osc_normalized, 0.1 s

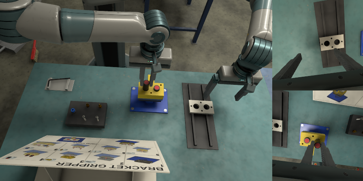R 578 30 141, 0 0 -100, -34 -94 0, 23. L 689 313 83, 0 0 -100, -34 -94 0, 116. Base. Camera 946 -146 756, -48 18 -86, 29 95 3

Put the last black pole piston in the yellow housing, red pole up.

[0.000, 0.000, -0.006, 0.000, 0.000, 0.000, 1.00, 0.000, 0.000, 0.000, 0.000, 0.000, 0.000, -0.82, 0.000, 0.000, 0.000]
